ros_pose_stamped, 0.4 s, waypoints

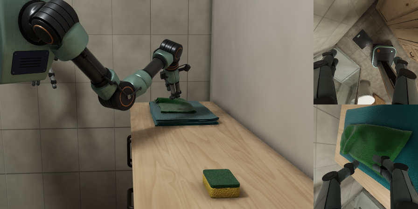R 705 -137 109, 50 38 -78, -29 -77 -56, 30, tips 0 -24 145, 12 24 147, -12 23 147. L 411 362 130, 0 0 -100, 0 -100 0, 126, tips 0 75 145, 12 -74 147, -12 -74 147. Camera -521 -1102 348, 75 64 -19, 65 -76 0
right_pose: {position: {x: 0.7054, y: -0.1373, z: 0.1088}, orientation: {x: -0.917, y: 0.219, z: -0.211, w: 0.257}}
right_gripper: {position: 0.0304}
right_thumb: {thumb_x: 0.0000, thumb_y: -0.0242, thumb_z: 0.1452}
right_index: {index_x: 0.0115, index_y: 0.0238, index_z: 0.1470}
right_middle: {middle_x: -0.0115, middle_y: 0.0228, middle_z: 0.1466}
left_pose: {position: {x: 0.4112, y: 0.3621, z: 0.1302}, orientation: {x: 1.000, y: 0.000, z: -0.001, w: 0.000}}
left_gripper: {position: 0.1261}
left_thumb: {thumb_x: 0.0000, thumb_y: 0.0752, thumb_z: 0.1454}
left_index: {index_x: 0.0115, index_y: -0.0741, index_z: 0.1465}
left_middle: {middle_x: -0.0115, middle_y: -0.0741, middle_z: 0.1465}

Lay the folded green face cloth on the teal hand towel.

right_pose: {position: {x: 0.6749, y: -0.1732, z: 0.0775}, orientation: {x: -0.879, y: 0.389, z: -0.113, w: 0.253}}
right_gripper: {position: 0.0307}
right_thumb: {thumb_x: 0.0000, thumb_y: -0.0237, thumb_z: 0.1453}
right_index: {index_x: 0.0115, index_y: 0.0228, index_z: 0.1462}
right_middle: {middle_x: -0.0115, middle_y: 0.0228, middle_z: 0.1465}
left_pose: {position: {x: 0.4112, y: 0.3622, z: 0.1302}, orientation: {x: 1.000, y: 0.000, z: 0.000, w: 0.000}}
